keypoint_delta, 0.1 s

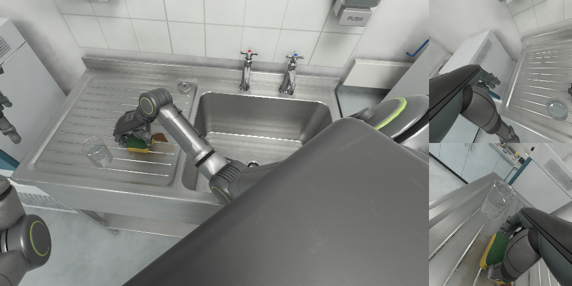R -291 696 477, -2 100 3, -100 -3 9, 70, tips 19 9 148, 25 97 149, 4 96 149, -15 92 145, -33 92 130. L -500 422 360, 0 100 0, 61 0 -79, 114, tips 18 13 147, 25 -124 148, 5 -124 149, -15 -125 145, -33 -123 122. Camera 1001, 0 82 57, 100 0 0

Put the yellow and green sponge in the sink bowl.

R507500503485500503515500501t499507500i500498500m500498500r500498500l500500500 L500500500
